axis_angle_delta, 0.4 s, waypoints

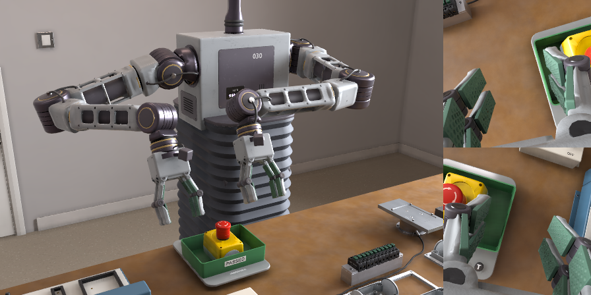R 531 -426 147, 49 2 -87, 0 -100 -2, 69. L 538 -205 152, 51 -3 -86, -1 -100 4, 70. Camera 1443 -804 640, -84 44 -32, 47 88 -1

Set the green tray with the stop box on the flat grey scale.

right position: -2.4 -1.3 2.8; rotation: -0.48 0.77 -0.42 0.2
left position: -1.5 3.2 2.5; rotation: 0.65 0.50 0.57 0.4
